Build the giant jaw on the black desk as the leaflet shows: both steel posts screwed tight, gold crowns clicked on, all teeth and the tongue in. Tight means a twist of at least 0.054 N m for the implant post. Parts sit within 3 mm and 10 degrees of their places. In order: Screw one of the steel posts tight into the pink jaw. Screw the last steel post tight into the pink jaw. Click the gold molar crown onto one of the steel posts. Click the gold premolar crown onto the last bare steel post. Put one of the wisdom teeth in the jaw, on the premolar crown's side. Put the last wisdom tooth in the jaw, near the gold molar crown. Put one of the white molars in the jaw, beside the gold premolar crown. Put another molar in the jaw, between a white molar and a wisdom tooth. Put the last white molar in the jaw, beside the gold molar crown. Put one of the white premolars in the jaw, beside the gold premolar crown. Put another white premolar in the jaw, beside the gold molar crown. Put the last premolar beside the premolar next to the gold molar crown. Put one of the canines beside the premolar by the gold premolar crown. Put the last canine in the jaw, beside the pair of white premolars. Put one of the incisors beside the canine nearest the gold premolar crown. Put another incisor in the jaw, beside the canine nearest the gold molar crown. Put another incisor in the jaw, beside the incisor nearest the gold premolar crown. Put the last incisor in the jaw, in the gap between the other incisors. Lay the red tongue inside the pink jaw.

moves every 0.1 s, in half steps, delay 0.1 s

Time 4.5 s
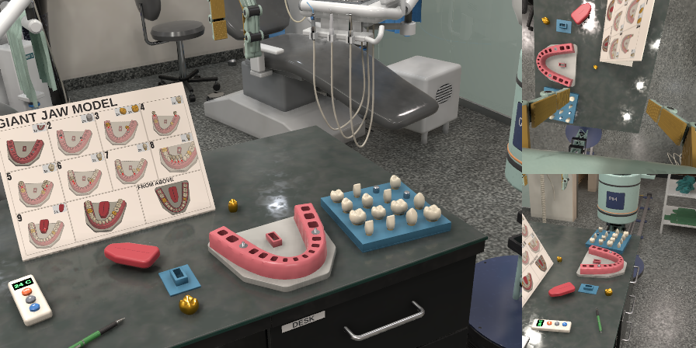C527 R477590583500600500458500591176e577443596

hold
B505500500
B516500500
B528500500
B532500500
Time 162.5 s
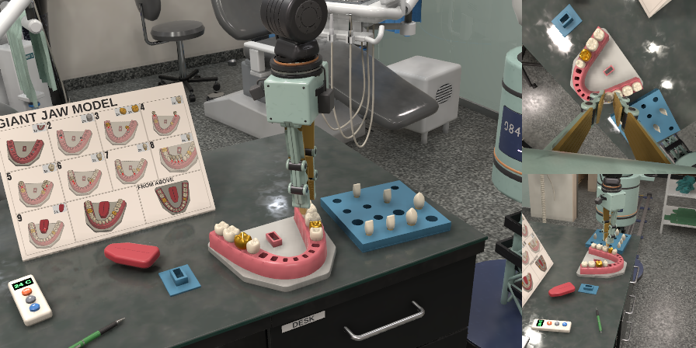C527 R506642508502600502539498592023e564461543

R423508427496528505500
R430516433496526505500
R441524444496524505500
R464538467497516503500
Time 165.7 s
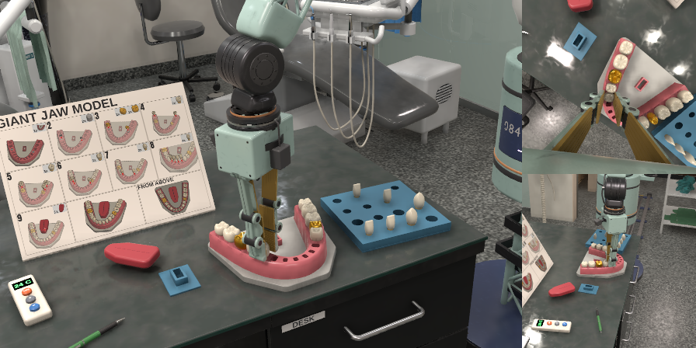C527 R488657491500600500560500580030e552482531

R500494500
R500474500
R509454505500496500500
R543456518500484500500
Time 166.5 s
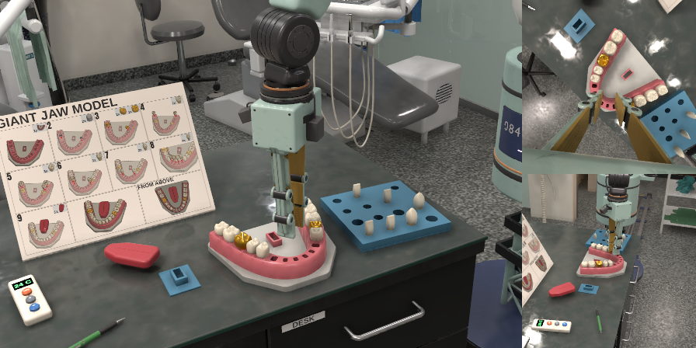C527 R504649497498600499541501591032e561469535

R608498545501462496500
R608500545501462496500
R608500545503462497500
R608500545504462495500
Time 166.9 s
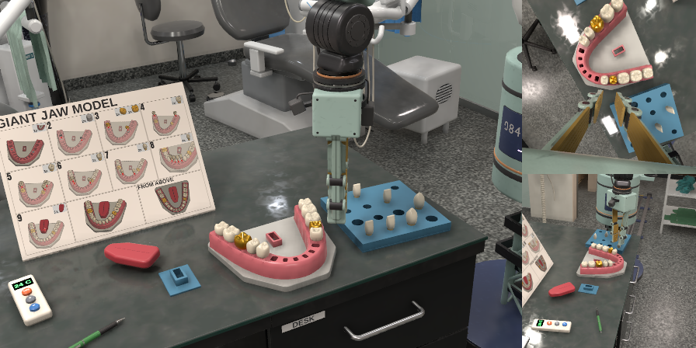C527 R526648507498600499515501599032e570459537

R610502545504462495500
R607504547504462495500
R604510544503462497500
R593520539501462496500
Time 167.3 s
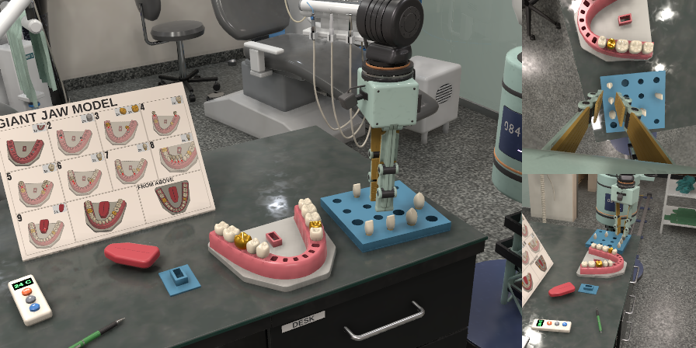C527 R549649516498600499487500599032e577452538

R578528532501466496500
R544524521504480495500
R515514506
hold
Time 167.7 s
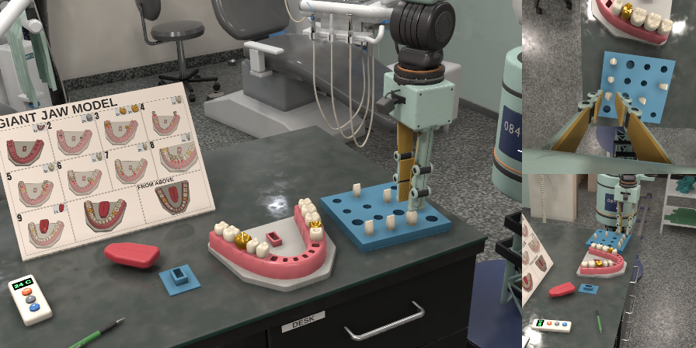C527 R562653521499600500468500595032e579452535

R498502499501500498500
hold
hold
R500532500
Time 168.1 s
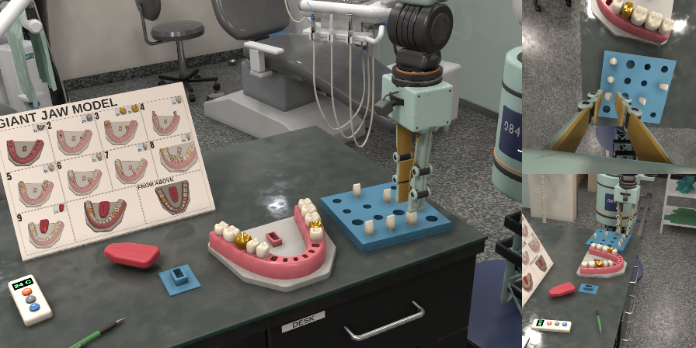C527 R562654521500600500468500595032e579453535

R502558501
R500554500
R502522501500498500500
R500502500
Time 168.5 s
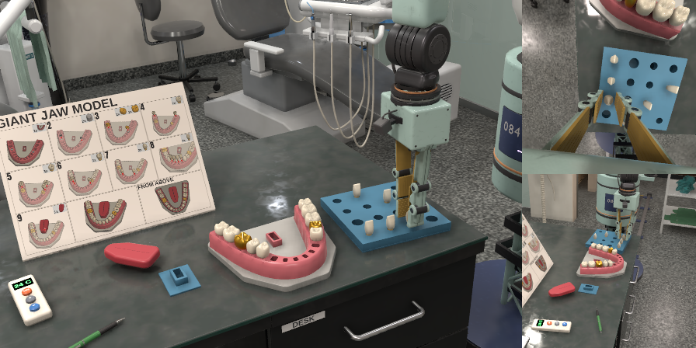C527 R562663521500600500468500595032e573461530

hold
hold
hold
R500500500500500500468
hold
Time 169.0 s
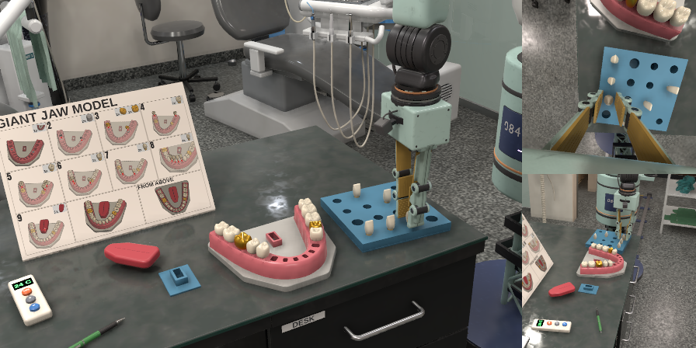C527 R562663521500600500467500595032e573461530

hold
hold
hold
hold
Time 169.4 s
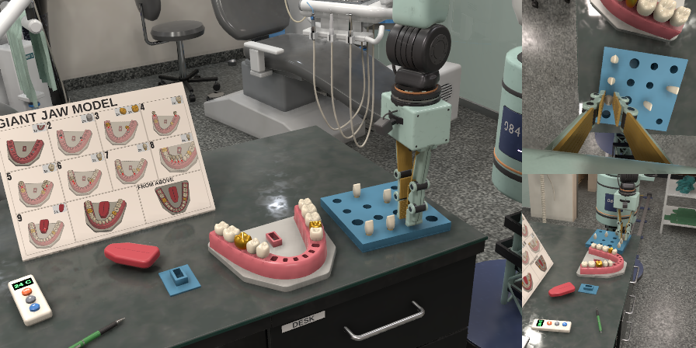C527 R562663521500600500467500595020e573461530

R500478500
R500440500
R491414495500492500500
R473418486500474500500
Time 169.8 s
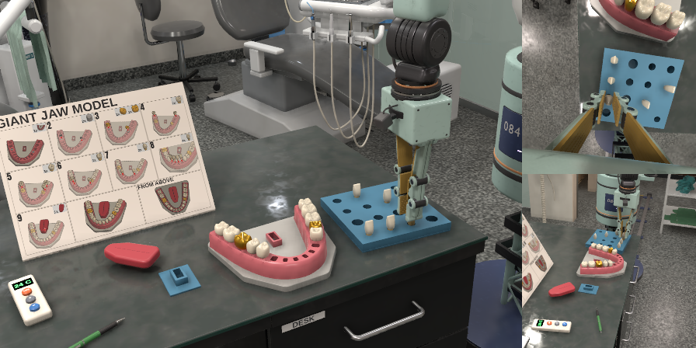C527 R562658521500600500467500595019e576456533

R447442473502460499500
R425462462502456499500
R411478454501456498500
R405490453500456500500
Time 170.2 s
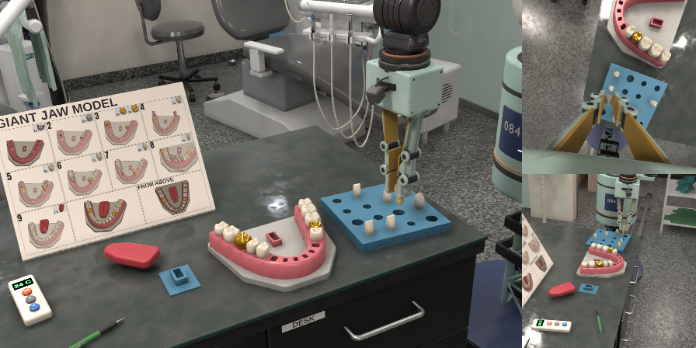C527 R553644517500600501446500584019e583448539

R405498453498456501500
R406500451497456503500
R407502453496456505500
R407504453498456506500
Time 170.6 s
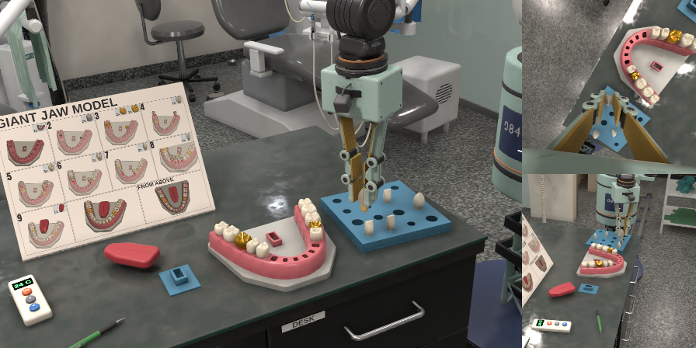C527 R534642507502600501422501563019e576453538

R412512457499456504500
R420520459497456503500
R442532469497466503500
R471540486496482505500
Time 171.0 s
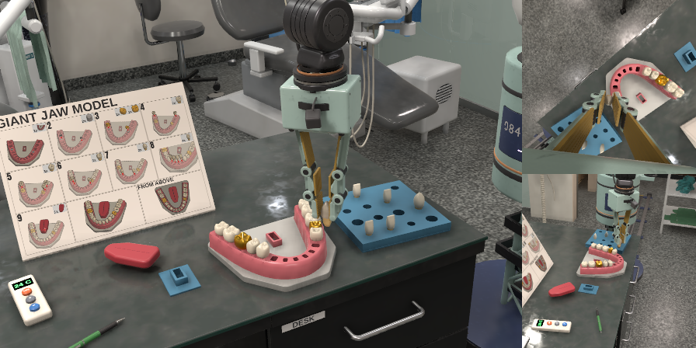C527 R516644498502600501407502535019e568462535

R493538496
R504524501
R502510501499500502500
hold
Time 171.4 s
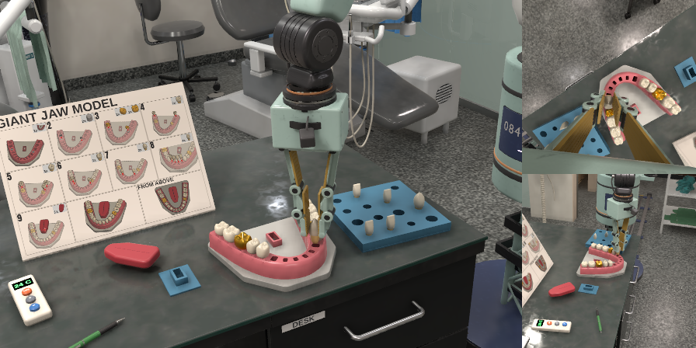C527 R512651496500600500404500528019e564467533

hold
hold
hold
R501504498
R501506498500502500500
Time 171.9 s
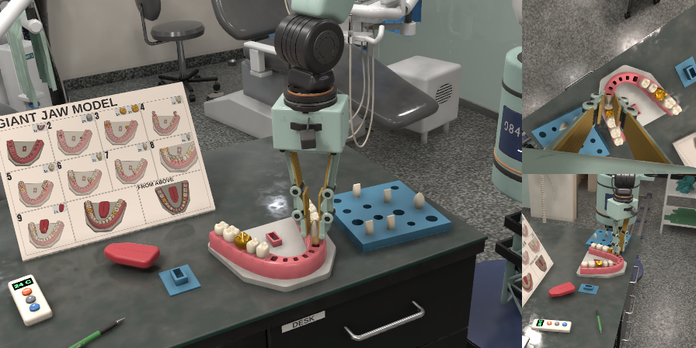C527 R512652496500600500404500528019e564468532

R500510500
R500510500
R500512500
R502512501
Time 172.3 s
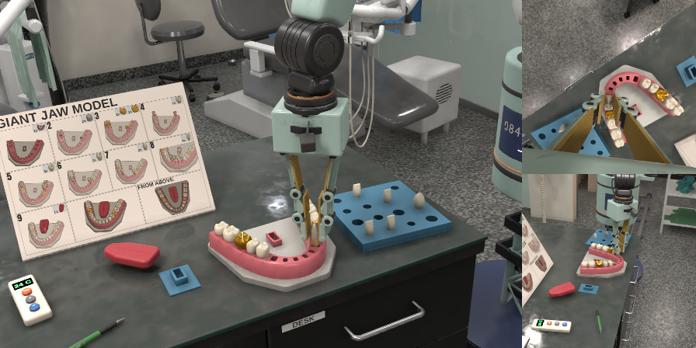C527 R512653496500600500404500529019e563469532

R502512501
R500512500
R500512500
R500512500
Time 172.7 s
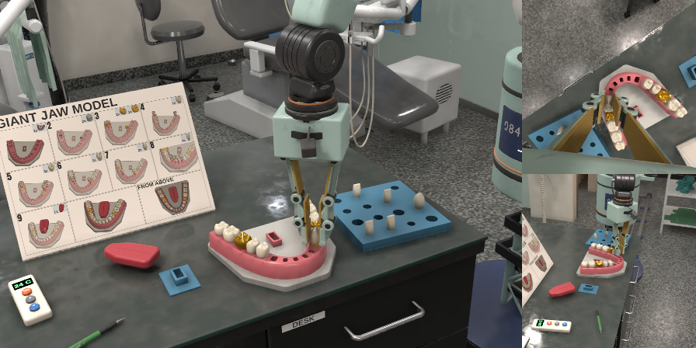C527 R512656496500600500404500529019e562470531

R500510500
R500506500
R500500500
hold
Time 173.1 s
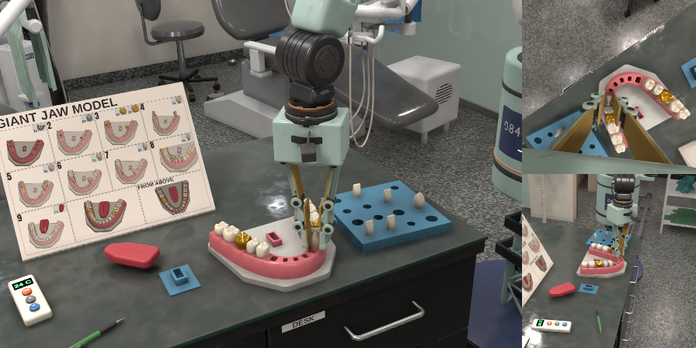C527 R512657496500600500404500529019e561472530

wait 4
R500500500500500500515
R500500500500500500512
hold
hold
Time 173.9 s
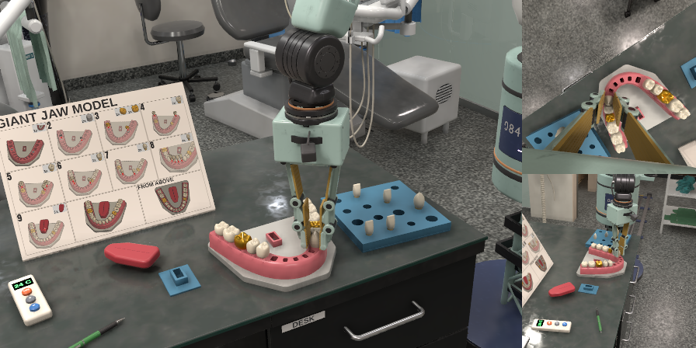C527 R512657496500600500404500529029e561471530

R500498500
R500474500
R502442501
R526438518500512500500
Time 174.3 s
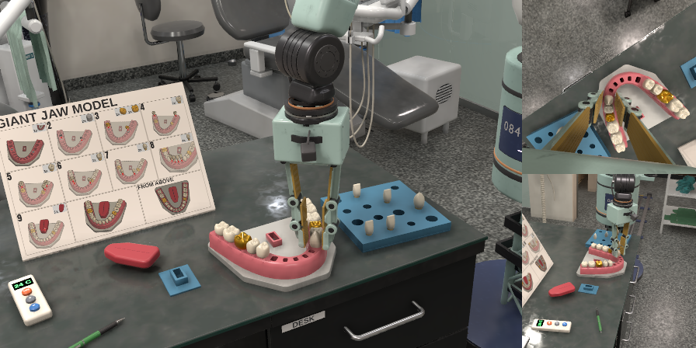C527 R512656496500600500404500529032e562470531

R557462541500528500500
R579486558500536500500
R587490562501538498500
R590496563501538496500
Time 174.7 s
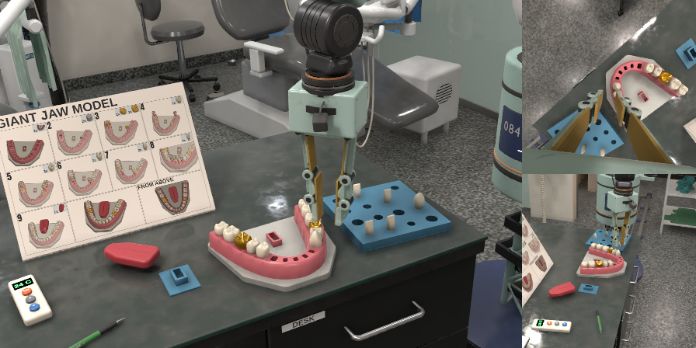C527 R522647503499600499410499543032e570459536

R590500565503538497500
R590500565503538497500
R590500563501538496500
R590500563501538496500
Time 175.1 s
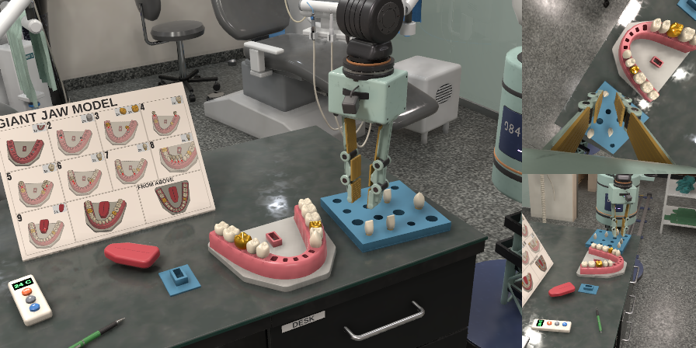C527 R540646516498600499425499566032e576452541

R590504563503538497500
R589508562504538495500
R585512561504538495500
R574526554501538496500
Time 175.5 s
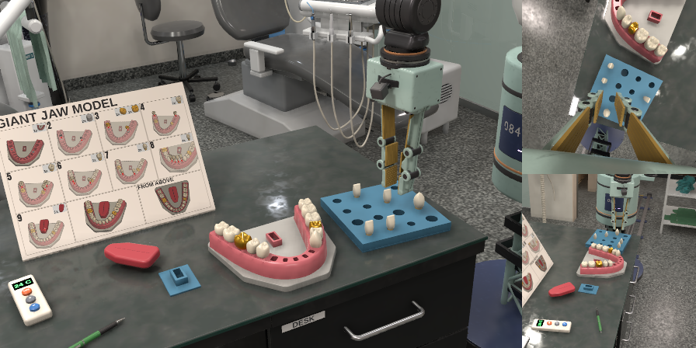C527 R559647528498600499446500584032e580447544

R563538543501536496500
R538536527503524497500
R516520511503510497500
R501506502
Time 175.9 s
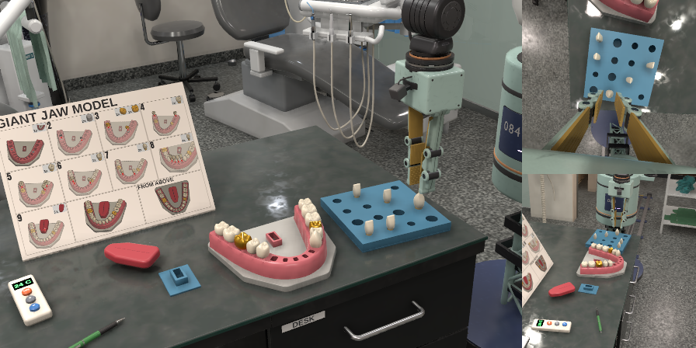C527 R571653537499600499468500595032e577451541

hold
hold
hold
R500530500
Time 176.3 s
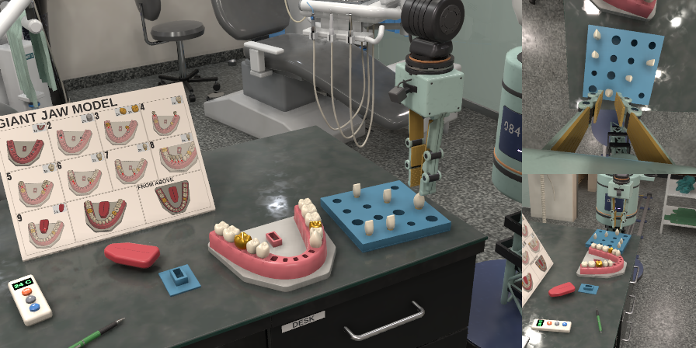C527 R571654538500600500468500595032e576451541

R499558502500498500500
R498554499
R500524500
hold
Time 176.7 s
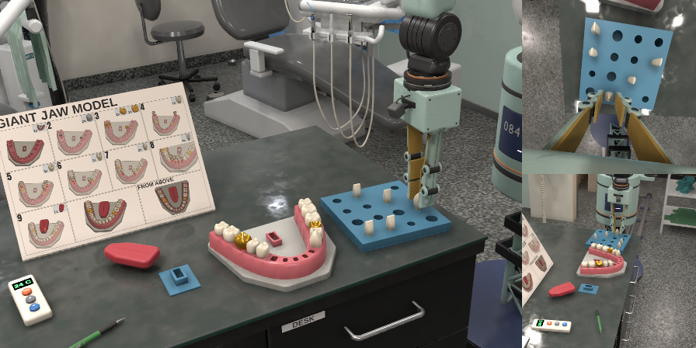C527 R571662538501600501468500595032e570460536

hold
hold
R500500500
R500500500500500500468
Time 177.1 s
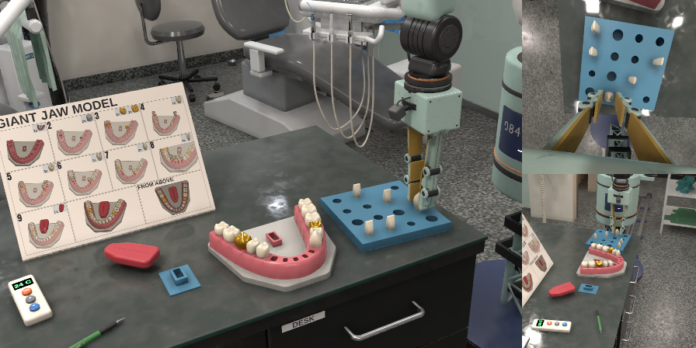C527 R571663538500600500467500595032e569460536

R500500500
hold
hold
hold
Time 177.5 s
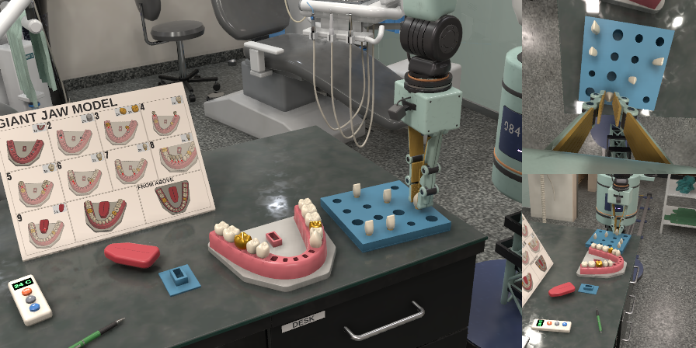C527 R571663538500600500467500595020e569460536

hold
R500494500
R500460500
R496424499500502500500
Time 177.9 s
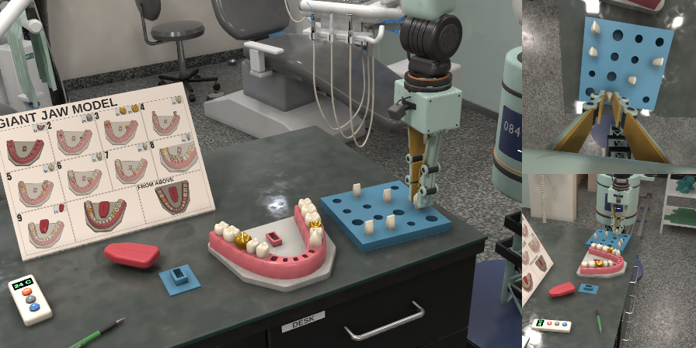C527 R571662538500600500467500595019e570460536

R484410489500510500500
R465422478501518498500
R440444460501522498500
R421464449501524498500
